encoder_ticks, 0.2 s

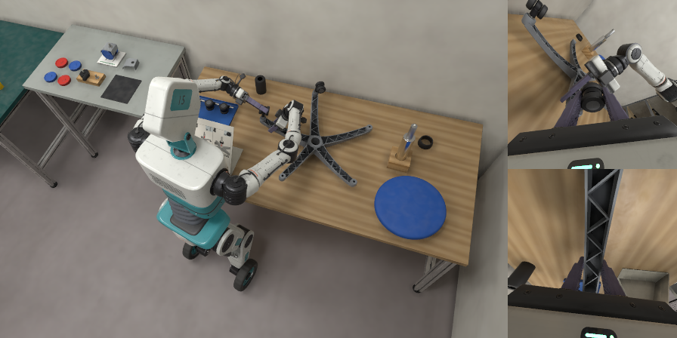R joints 74 15 -89 40 114 -69 99, 597 -62 93, -7 50 -86, -99 -13 0, 38. L joints 85 17 -124 47 17 58 130, 600 -25 206, 1 -94 -33, -45 -30 84, 49. Torso joints 367. Base. Camera -418 -763 1806, 38 33 -87, 53 -84 -9
2895,2218,1032,2507,3341,1265,3179,38,3012,2241,632,2582,2241,2711,3528,49,367,0,0,2048

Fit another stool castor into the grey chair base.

2897,2227,1029,2524,3337,1273,3200,28,3017,2243,631,2585,2227,2697,3501,39,367,0,0,2048
